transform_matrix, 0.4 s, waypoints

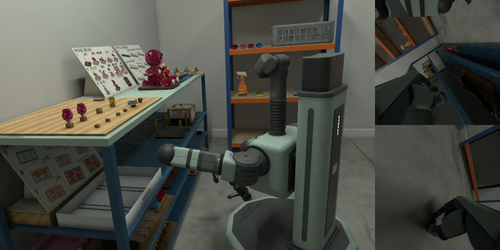R 403 -362 13, -33 -10 -94, 44 -89 -6, 9, tips 12 25 105, 13 55 105, 6 37 60, -8 34 52. L 484 22 423, 89 31 -34, -34 94 -4, 0, tips 13 -34 105, 14 -42 105, 5 -37 56, -8 -35 50. Base. Camera -416 989 1026, 67 -69 -28, -73 -68 -7
right matrix: 0.834 0.442 -0.330 0.403 0.434 -0.895 -0.102 -0.362 -0.341 -0.058 -0.938 0.013; gripper: 0.009; thumb: 0.012 0.025 0.105; index: 0.013 0.055 0.105; middle: 0.006 0.037 0.060; ring: -0.008 0.034 0.052
left matrix: -0.313 -0.339 0.887 0.484 -0.148 0.940 0.307 0.022 -0.938 -0.036 -0.344 0.423; gripper: 0.000; thumb: 0.013 -0.034 0.105; index: 0.014 -0.042 0.105; middle: 0.005 -0.037 0.056; ring: -0.008 -0.035 0.050
base: 0.000 0.000 0.000

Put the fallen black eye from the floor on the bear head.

right matrix: 0.838 0.428 -0.337 0.403 0.423 -0.901 -0.094 -0.363 -0.344 -0.064 -0.937 0.012; gripper: 0.013; thumb: 0.012 0.024 0.105; index: 0.011 0.064 0.107; ring: -0.008 0.034 0.053
left matrix: -0.304 -0.339 0.890 0.485 -0.144 0.940 0.309 0.022 -0.942 -0.034 -0.334 0.423; thumb: 0.014 -0.040 0.103; index: 0.015 -0.037 0.104
